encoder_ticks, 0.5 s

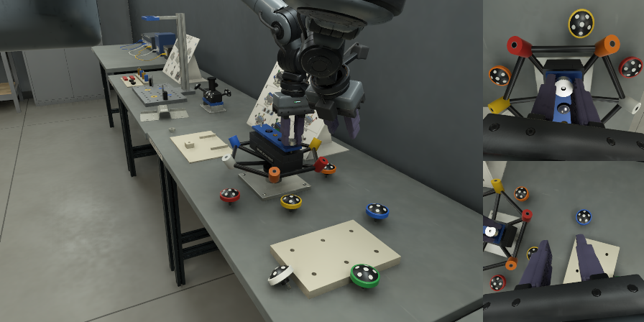R joints 79 56 -95 116 -47 -28 -70, 529 -185 265, 51 26 -82, 45 -89 0, 36. L joints 94 -2 -128 72 -54 15 -112, 520 4 171, 0 0 -100, -99 16 0, 24. Torso joints 558. Base. Camera 53 -768 531, 35 83 -43, 92 -39 0
2941,2687,971,3364,1518,1731,1255,36,3119,2023,594,2864,1428,2219,775,24,558,0,0,2048

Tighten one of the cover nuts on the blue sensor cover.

2939,2686,970,3362,1523,1730,1252,36,3118,2023,592,2862,1429,2219,630,37,560,0,0,2048
